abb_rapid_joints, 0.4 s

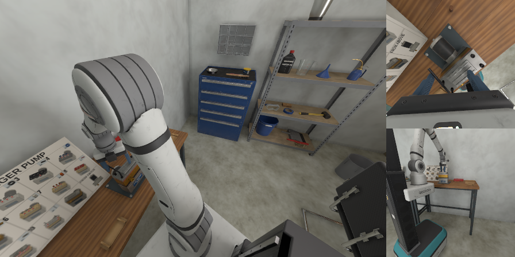R joints -4 12 120 1 49 25, 477 33 970, -1 1 -100, -37 -93 -1, 82. Torso joints 455. Base. Head -51 40. Camera -23 86 1496, 48 -59 -64, -77 -63 0
MoveAbsJ [-3.8,11.6,119.8,1.2,49.0,24.6], vmax, fine, tool0;
g_MoveTo 81.8;
Set_torso [455.1];
Set_base [0.0,0.0,0.0];
Set_head [-50.8,40.1];

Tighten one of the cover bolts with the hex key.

MoveAbsJ [-1.2,10.7,121.3,0.2,48.0,36.8], vmax, fine, tool0;
g_MoveTo 80.3;
Set_base [-0.1,0.1,0.0];
